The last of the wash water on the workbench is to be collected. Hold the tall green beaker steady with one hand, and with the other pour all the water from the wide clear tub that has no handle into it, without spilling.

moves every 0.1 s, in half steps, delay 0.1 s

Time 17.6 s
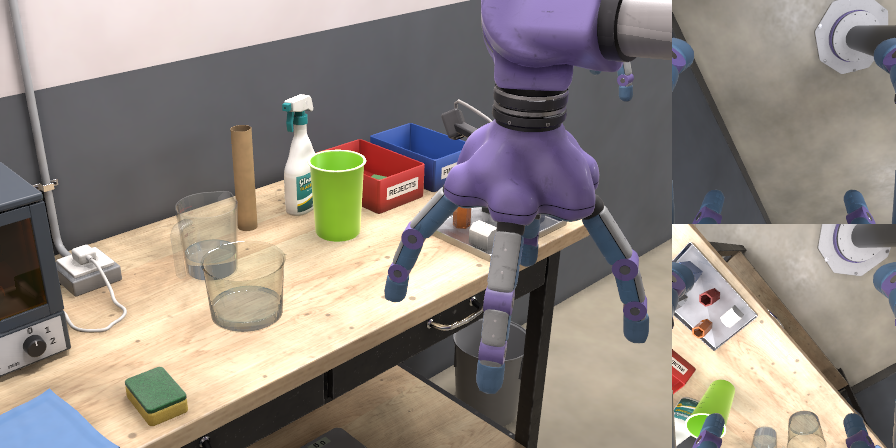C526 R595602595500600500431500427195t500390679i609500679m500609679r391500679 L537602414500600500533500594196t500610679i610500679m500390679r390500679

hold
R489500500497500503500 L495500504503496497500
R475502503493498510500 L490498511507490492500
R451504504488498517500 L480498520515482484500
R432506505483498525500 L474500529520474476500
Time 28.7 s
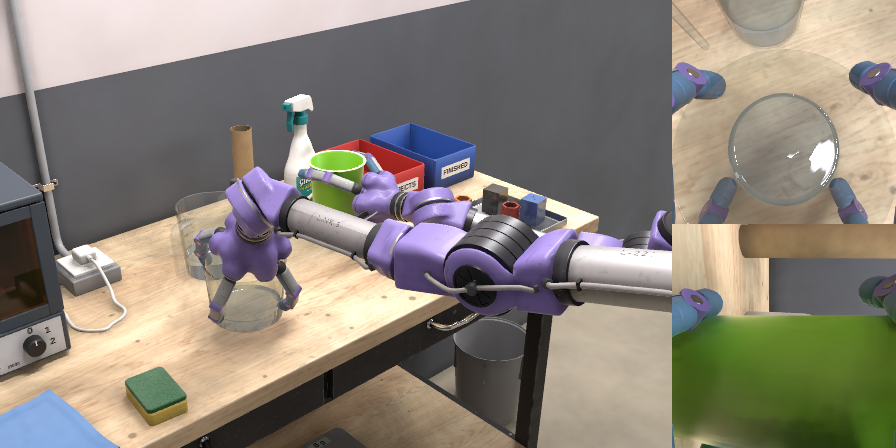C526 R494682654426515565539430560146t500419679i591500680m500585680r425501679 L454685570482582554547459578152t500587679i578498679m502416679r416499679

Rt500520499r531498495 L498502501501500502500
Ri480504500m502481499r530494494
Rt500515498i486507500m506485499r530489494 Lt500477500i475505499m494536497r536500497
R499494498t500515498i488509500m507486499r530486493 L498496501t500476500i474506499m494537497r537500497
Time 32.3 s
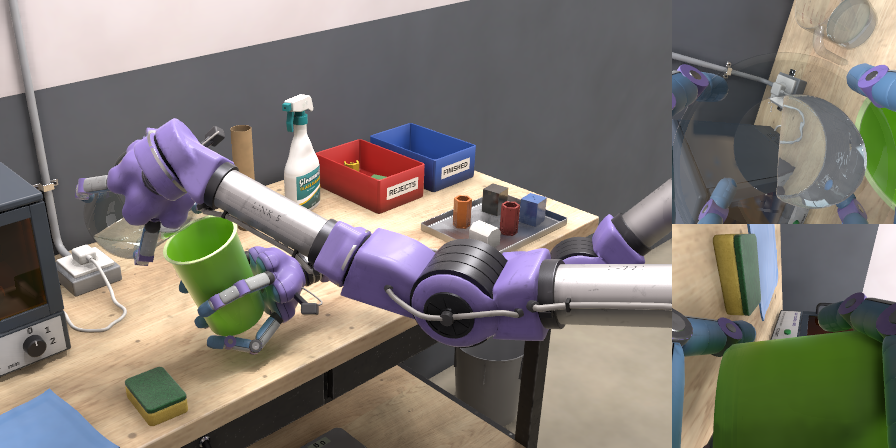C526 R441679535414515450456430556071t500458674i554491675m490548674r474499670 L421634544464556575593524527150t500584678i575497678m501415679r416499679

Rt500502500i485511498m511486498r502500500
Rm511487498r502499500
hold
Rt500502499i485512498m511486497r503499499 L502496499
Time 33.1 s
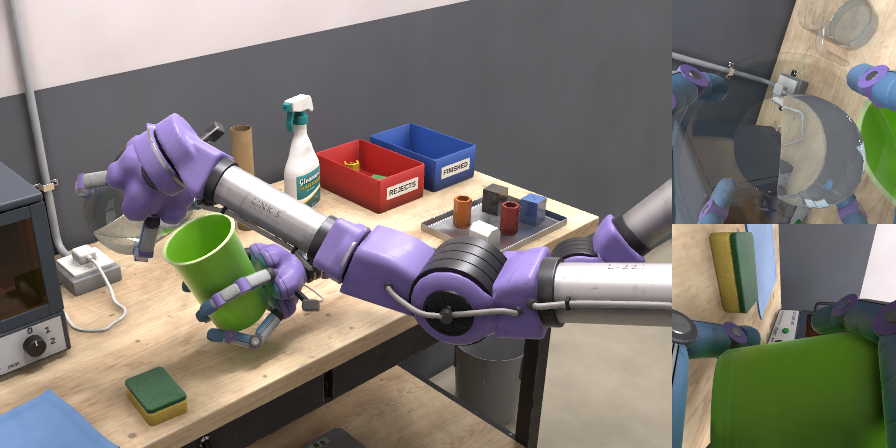C526 R442679535414515450456430556070t500459674i554491676m491548674r474498670 L421632544464556575593524527150t500584678i575497678m501415679r416499679

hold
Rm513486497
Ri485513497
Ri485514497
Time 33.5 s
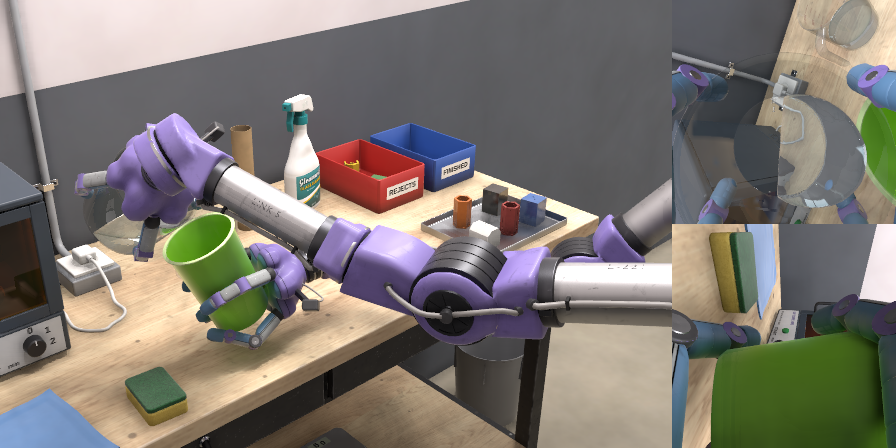C526 R442679535414515450456430556070t500459674i554491675m491548674r474497670 L421632544464556575593524527150t500584678i575497678m501415679r416499679

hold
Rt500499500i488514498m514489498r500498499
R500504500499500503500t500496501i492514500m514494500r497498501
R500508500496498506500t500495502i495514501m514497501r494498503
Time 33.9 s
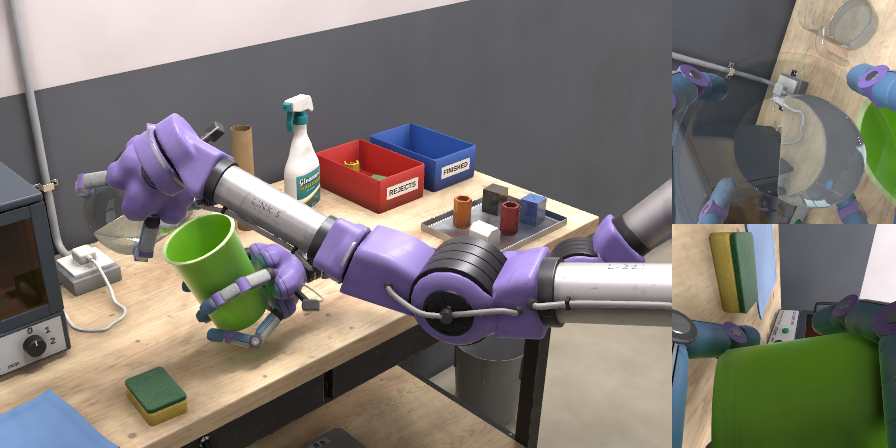C526 R441679535414514450456430556072t500457674i555492676m491549675r473496670 L421632544464556575593524527150t500584678i575497678m501415679r416499679

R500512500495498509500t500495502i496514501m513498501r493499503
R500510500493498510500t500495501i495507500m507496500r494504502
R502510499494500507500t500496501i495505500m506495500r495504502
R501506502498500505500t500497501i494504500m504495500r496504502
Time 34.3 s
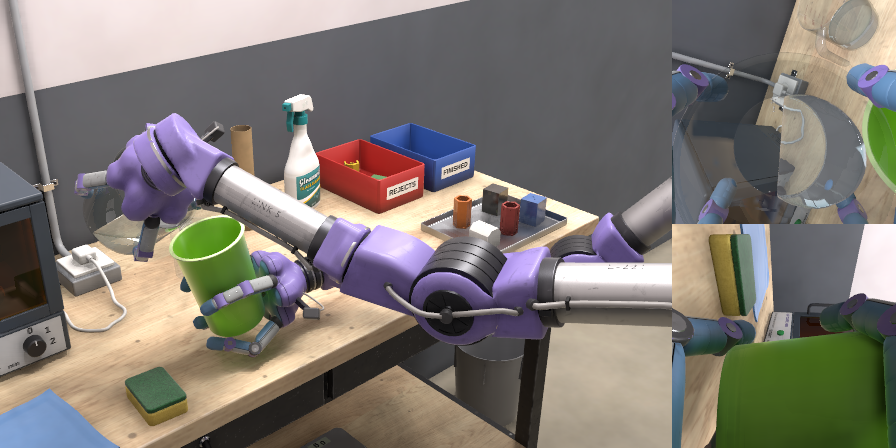C526 R441681535414507449460430558084t500451676i560494677m493555676r466499674 L421632544464556575593524527150t500584678i575497678m501415679r416499679

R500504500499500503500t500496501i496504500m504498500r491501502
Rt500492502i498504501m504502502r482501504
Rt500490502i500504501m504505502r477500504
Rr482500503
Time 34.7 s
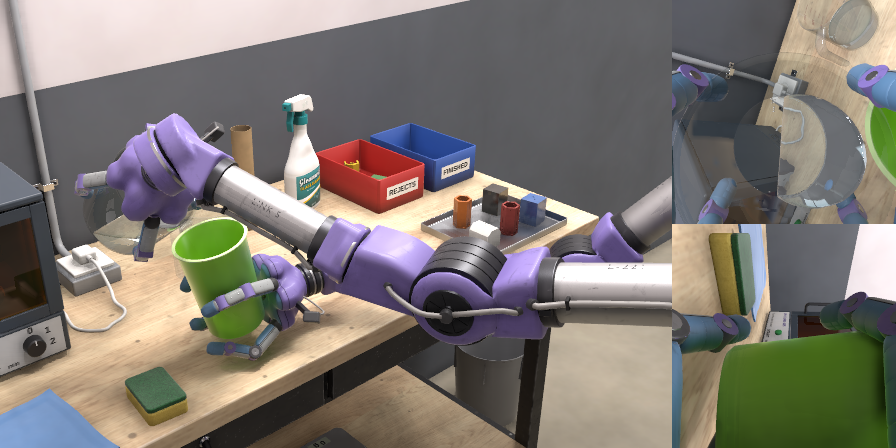C526 R441681535414505449461429559097t500443678i562494678m493560678r450500678 L421632544464556575593524527150t500584678i575497678m501415679r416499679

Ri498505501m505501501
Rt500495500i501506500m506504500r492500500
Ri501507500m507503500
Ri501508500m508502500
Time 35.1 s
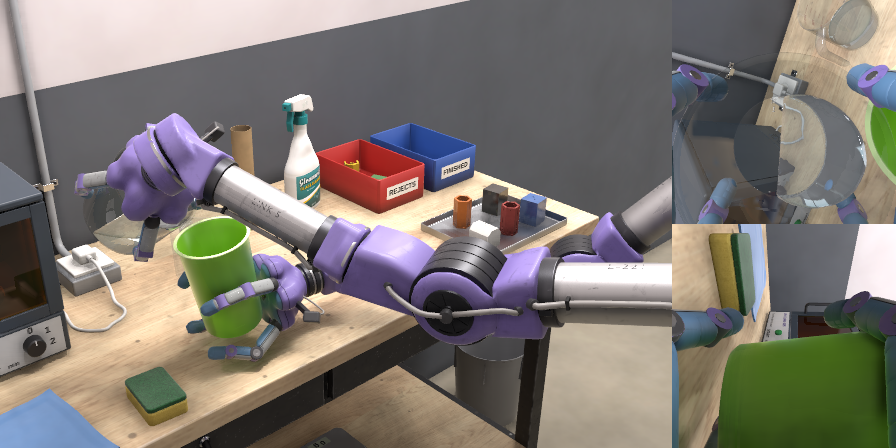C526 R441681535414505449461429559111t500437679i566497679m496567679r437500679 L421632544464556575593524527150t500584678i575497678m501415679r416499679

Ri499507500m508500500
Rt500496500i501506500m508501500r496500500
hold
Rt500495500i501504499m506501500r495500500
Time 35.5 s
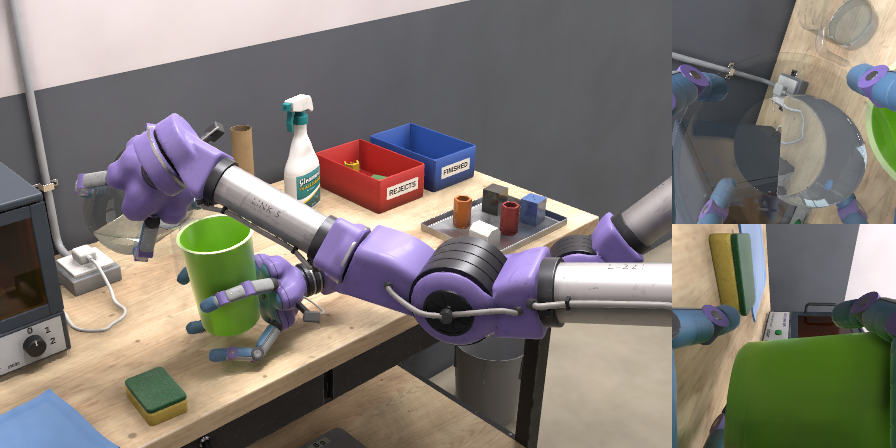C526 R441681535414505449461429559118t500433678i570501679m501571679r434500679 L421632544464556575593524527150t500584678i575497678m501415679r416499679

Ri499504499
Rt500496500i501503500m503501500r496500500
hold
Rt500496500i502501501m501502501r496500500
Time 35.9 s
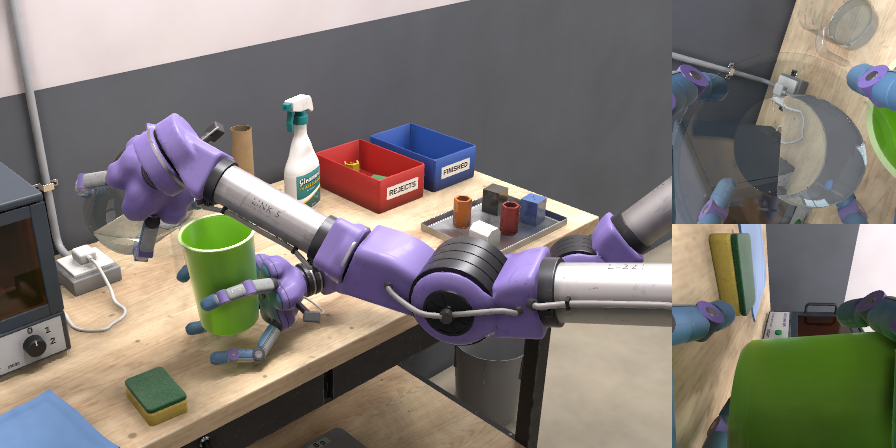C526 R441681535414505449461429559125t500429678i573502679m503573678r429500679 L421632544464556575593524527150t500584678i575497678m501415679r416499679

hold
Rt500496500i502500500m500503500r496500500
Ri502500500m500502500
Rt500496500i504500500m499503500r496500500
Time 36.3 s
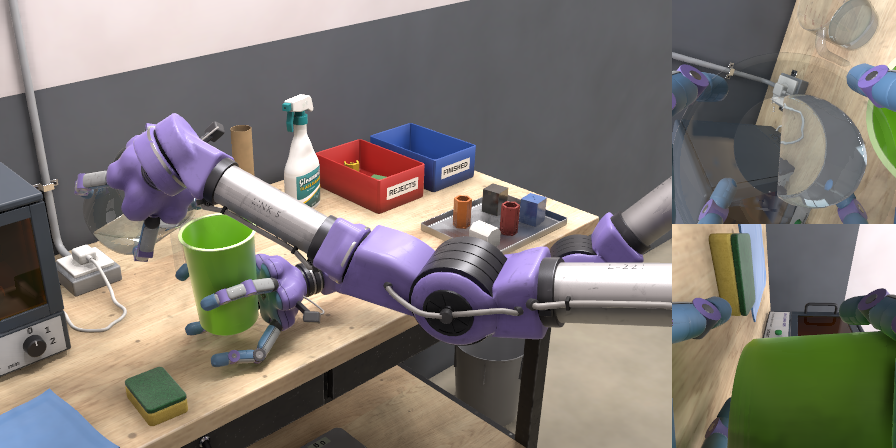C526 R441681535414505449461429559133t500425678i576502679m502577679r426500679 L421632544464556575593524527150t500584678i575497678m501415679r416499679

Ri503500500
Ri503499500m499502500
Ri501499500m499501500
Rt500498500i503499500m499503500r497500500
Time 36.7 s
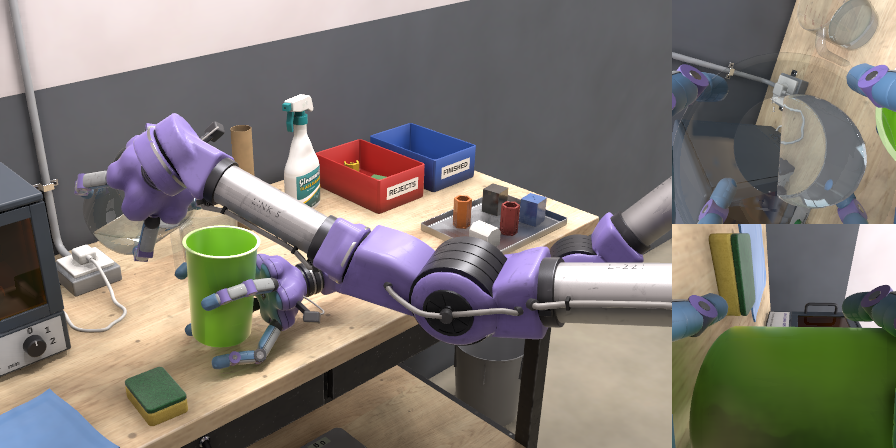C526 R441681535414505449461429559138t500422678i579501679m501579679r423500679 L421632544464556575593524527150t500584678i575497678m501415679r416499679

hold
Rt500496500i504500500m500504500r496500500
Rr497500500
hold
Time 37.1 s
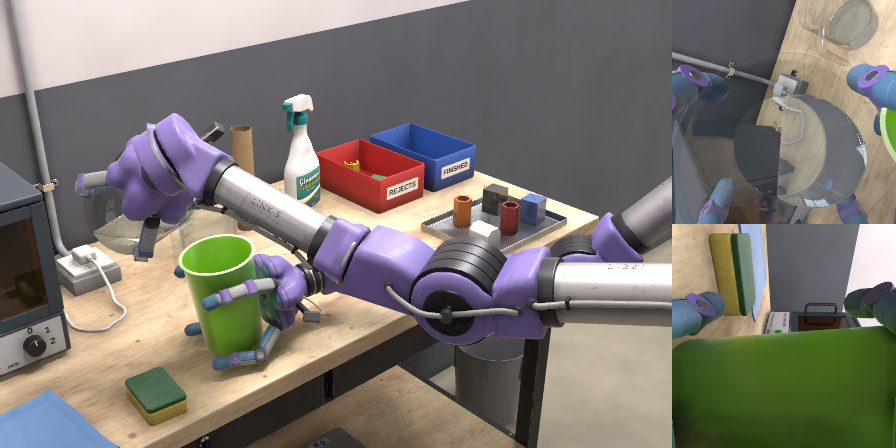C526 R441681535414505449461429559145t500419679i583500679m500583679r420500679 L421632544464556575593524527150t500584678i575497678m501415679r416499679

hold
hold
Rm501500499
hold
